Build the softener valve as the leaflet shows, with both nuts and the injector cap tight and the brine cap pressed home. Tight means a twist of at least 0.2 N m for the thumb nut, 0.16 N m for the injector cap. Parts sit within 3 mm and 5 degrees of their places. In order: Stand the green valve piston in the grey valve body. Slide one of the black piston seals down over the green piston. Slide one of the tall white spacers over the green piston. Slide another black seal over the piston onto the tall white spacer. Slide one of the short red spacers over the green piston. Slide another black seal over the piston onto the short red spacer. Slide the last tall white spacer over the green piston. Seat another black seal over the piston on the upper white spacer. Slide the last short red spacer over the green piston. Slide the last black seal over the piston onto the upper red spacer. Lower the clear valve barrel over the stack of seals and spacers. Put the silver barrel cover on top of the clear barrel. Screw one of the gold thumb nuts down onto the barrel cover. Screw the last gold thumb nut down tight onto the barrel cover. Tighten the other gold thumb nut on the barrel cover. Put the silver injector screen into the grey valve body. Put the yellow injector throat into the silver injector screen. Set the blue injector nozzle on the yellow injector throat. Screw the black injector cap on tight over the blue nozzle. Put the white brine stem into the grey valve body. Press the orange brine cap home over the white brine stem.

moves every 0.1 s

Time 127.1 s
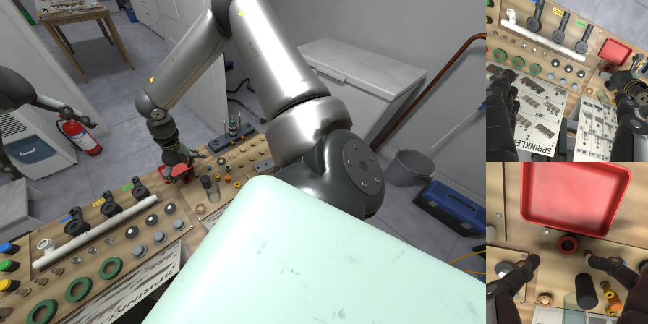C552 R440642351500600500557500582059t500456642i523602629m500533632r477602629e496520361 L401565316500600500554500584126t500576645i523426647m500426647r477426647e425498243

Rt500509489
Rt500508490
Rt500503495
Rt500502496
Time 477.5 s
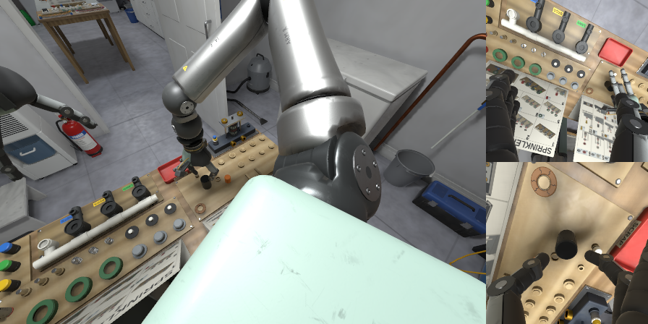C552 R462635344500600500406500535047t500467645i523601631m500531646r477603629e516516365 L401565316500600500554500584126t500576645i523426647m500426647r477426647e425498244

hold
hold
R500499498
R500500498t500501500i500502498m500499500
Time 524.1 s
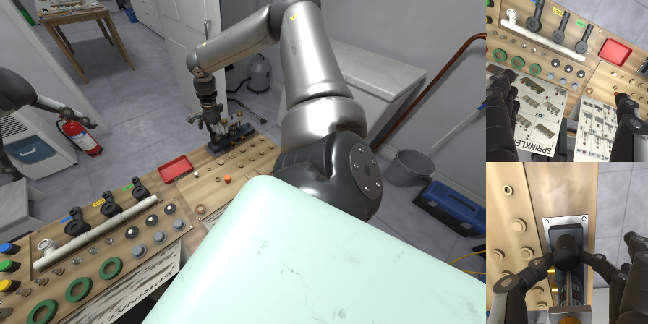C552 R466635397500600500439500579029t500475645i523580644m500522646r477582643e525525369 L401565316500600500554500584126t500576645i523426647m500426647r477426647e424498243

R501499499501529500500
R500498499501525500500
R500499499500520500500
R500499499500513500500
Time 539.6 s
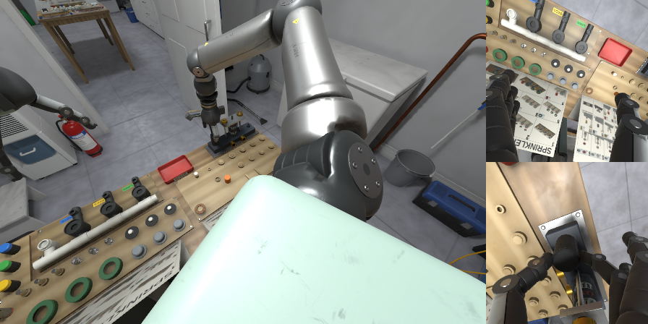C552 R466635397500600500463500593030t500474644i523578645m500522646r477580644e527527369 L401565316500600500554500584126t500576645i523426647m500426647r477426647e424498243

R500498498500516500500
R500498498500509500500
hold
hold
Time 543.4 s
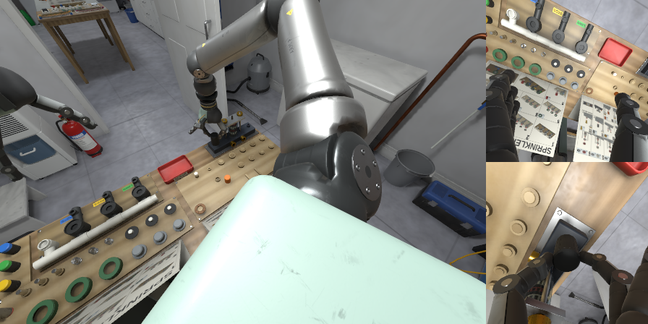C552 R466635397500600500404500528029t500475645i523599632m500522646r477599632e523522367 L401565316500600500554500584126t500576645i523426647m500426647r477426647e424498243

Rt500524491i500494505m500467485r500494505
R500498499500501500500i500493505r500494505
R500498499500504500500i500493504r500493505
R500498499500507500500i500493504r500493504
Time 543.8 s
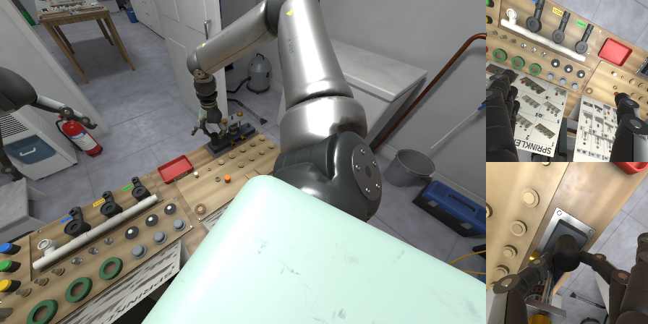C552 R466635397500600500405500531029t500475644i523590639m500522646r477592638e523522367 L401565316500600500554500584126t500576645i523426647m500426647r477426647e424498243

R500498499501512500500i500493504m500468485r500496503
R500498499501515500500i500493504r500496502
R500498499500513500500i500493504r500495503
R500498499500510500500i500494503r500498501
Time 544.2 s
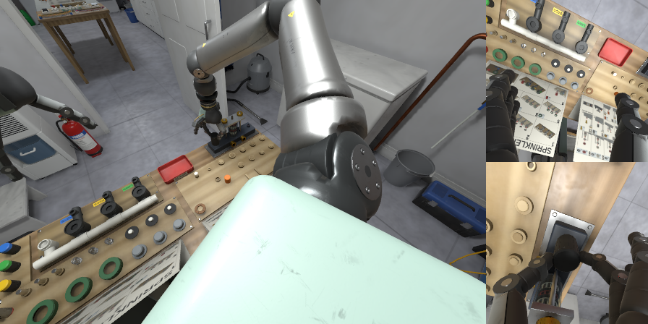C552 R466635397500600500412500548029t500475644i523582643m500522646r477586642e524523368 L401565316500600500554500584126t500576645i523426647m500426647r477426647e424498243

R500498499500506500500i500496502r500497501
hold
hold
R500498499500504500500i500498500r500496502
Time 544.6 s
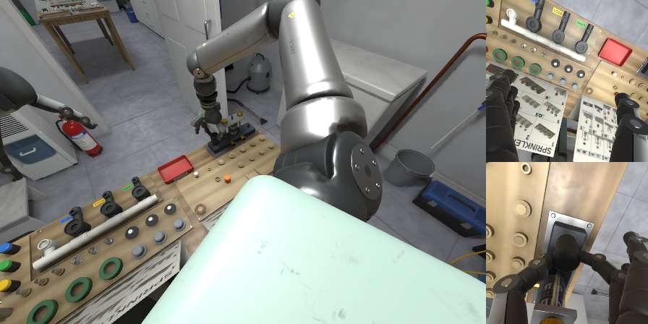C552 R466635397500600500415500553029t500475644i523579645m500522646r477583643e524523368 L401565316500600500554500584126t500576645i523426647m500426647r477426647e424498243

R499498499500508500500r500495502
R499498498500509500500
R500498498501508500500
R500498498500505500500
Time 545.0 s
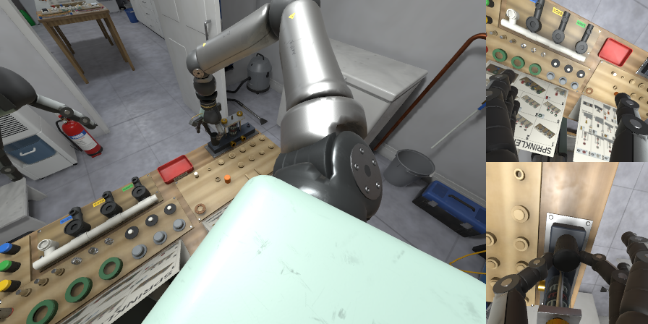C552 R466635396500600500422500563029t500475644i523577645m500522646r477578645e524524368 L401565316500600500554500584126t500576645i523426647m500426647r477426647e424498243

R500498499500502500500
hold
hold
R499498498500504500500
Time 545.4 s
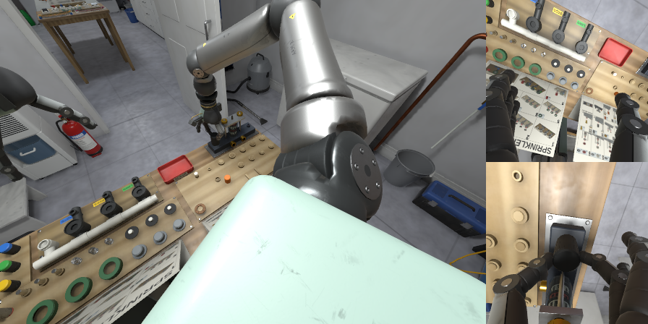C552 R466635397500600500424500564029t500475644i523577645m500522646r477577645e524524368 L401565316500600500554500584126t500576645i523426647m500426647r477426647e424498243

R499498498500508500500
R500498498500509500500
R500498498500508500500
R500498498500505500500
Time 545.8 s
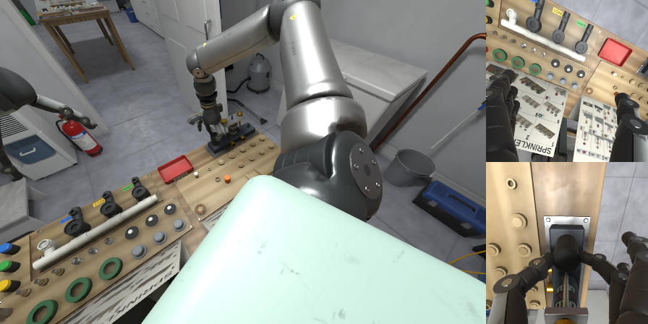C552 R466635396500600500432500573029t500475644i523577645m500522646r477577645e525525368 L401565316500600500554500584126t500576645i523426647m500426647r477426647e424498243

hold
hold
R500498499500504500500
R500498499500508500500
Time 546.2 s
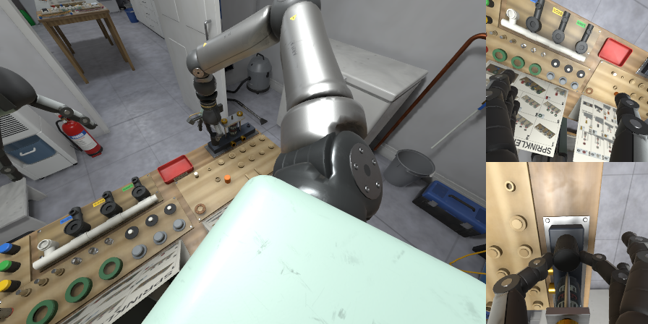C552 R466635396500600500436500577029t500475644i523577645m500522646r477577645e525525368 L401565316500600500554500584126t500576645i523426647m500426647r477426647e424498243

R500498498501509500500
R499498499501509500500
hold
hold
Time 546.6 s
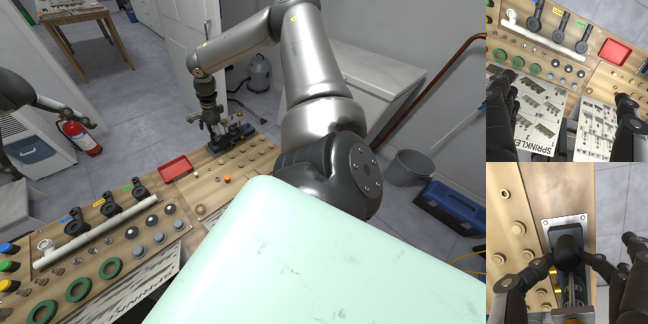C552 R466635397500600500443500582029t500475644i523577645m500522646r477577645e525526369 L401565316500600500554500584126t500576645i523426647m500426647r477426647e424498243

R500498499500504500500
R500498498500508500500
R500498499500509501500
R500498499500509501500
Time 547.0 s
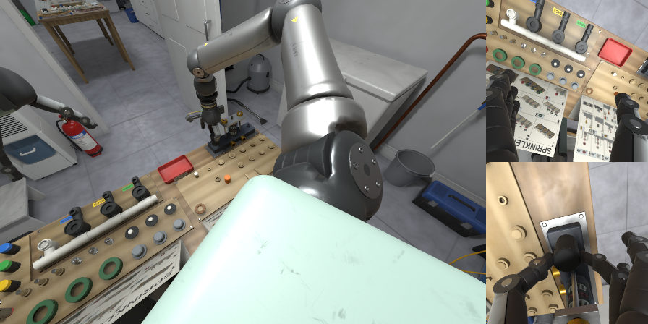C552 R466636397500600500451500587029t500475644i523577645m500522646r477577645e526526369 L401565316500600500554500584126t500576645i523426647m500426647r477426647e424498243

R500498499500506500500
hold
hold
R500498499500504500500
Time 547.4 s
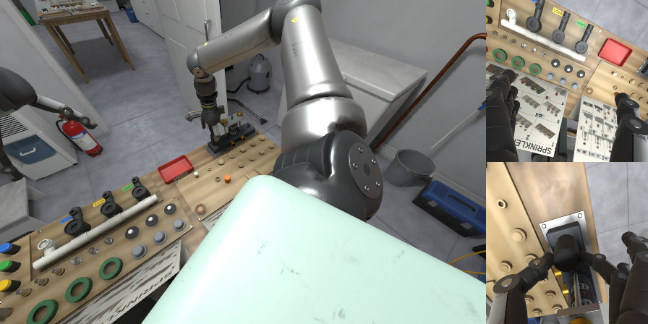C552 R466635397500600500456500590029t500475644i523577645m500522646r477577645e526526369 L401565316500600500554500584126t500576645i523426647m500426647r477426647e424498243

R500498499500508500500
R500498499500509500500
R500498499501508500500
R500498499501505500500
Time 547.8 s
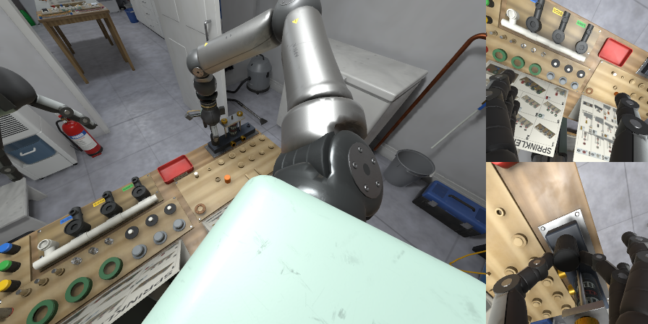C552 R466635397500600500468500595029t500475644i523577645m500522646r477577645e526527369 L401565316500600500554500584126t500576645i523426647m500426647r477426647e424498243

R500497499500502500500
hold
hold
R499498499500504500500
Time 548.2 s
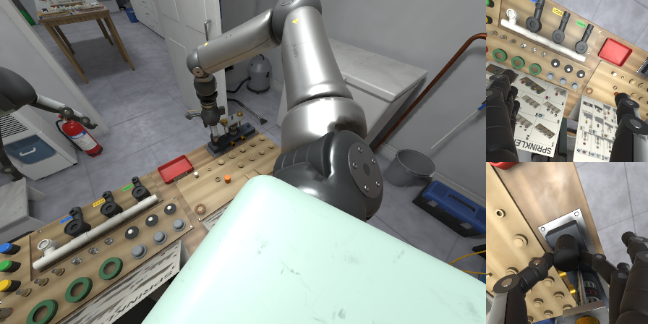C552 R466635397500600500469500595029t500475644i523577645m500522646r477577645e526527369 L401565316500600500554500584126t500576645i523426647m500426647r477426647e424498243

R499498499500508500500
R499498499500509500500
R500498499500509500500
hold
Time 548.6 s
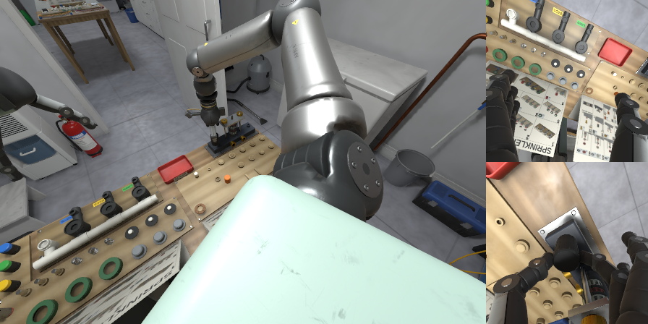C552 R466635397500600500482500598029t500475644i523577645m500522646r477577645e526528369 L401565316500600500554500584126t500576645i523426647m500426647r477426647e424498243

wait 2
Rt500512496m500483494
Rt500499500m500499500
Rm500501500
hold
Rt500500499m500501500
Ri500502499m500501500r500502499
Rt500497500i500503499m500504500r500503499
Rt500497500
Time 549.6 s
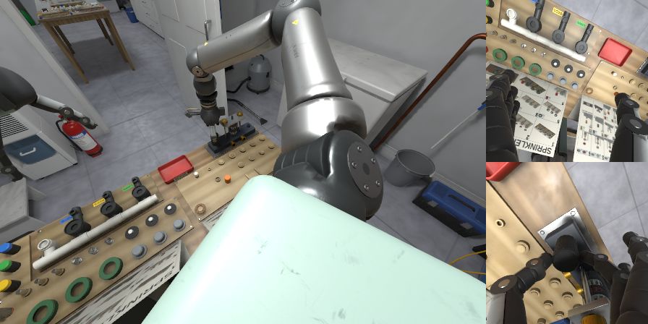C552 R466635397500600500482500598036t500471644i523579644m500526646r477579644e526528369 L401565316500600500554500584126t500576645i523426647m500426647r477426647e424498243

Rt500496500r500502499
Rt500499500i500507497r500507496
R500498498501496500500i500513493m500501500r500514492
R500498498501489500500i500514492r500516490
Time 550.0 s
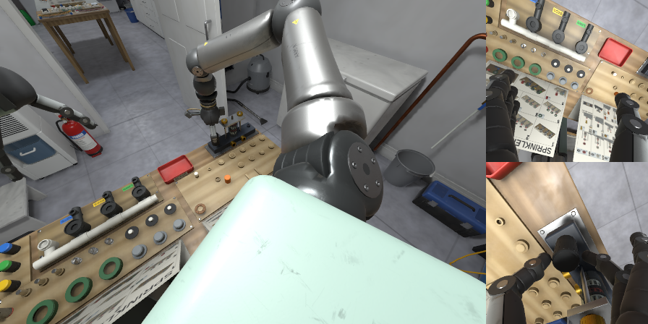C552 R466635397500600500479500598040t500469644i523585641m500528646r477586641e526527369 L401565316500600500554500584126t500576645i523426647m500426647r477426647e424498243

R501499498500480500500i500513491m500501500r500515490
R501500498500471500500i500511492r500510492
R501499498500466500500i500508493
R501498499500465500500r500502498
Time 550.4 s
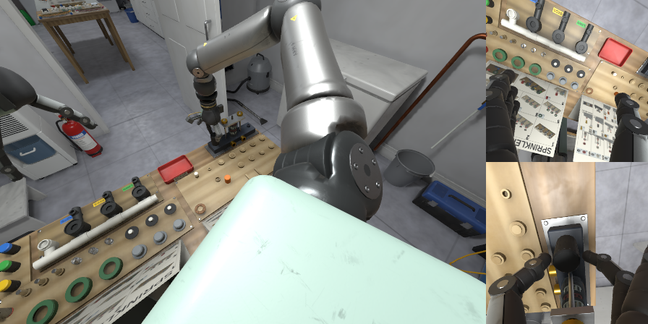C552 R466635396500600500442500582041t500470644i523601631m500528646r477600632e525525369 L401565316500600500554500584126t500576645i523426647m500426647r477426647e424498243

R501498499500464500500i500502498e495497499
R500499498500464500500r500502498
R500499498500468500500i500502498r500503498
R500499499500475500500i500504496
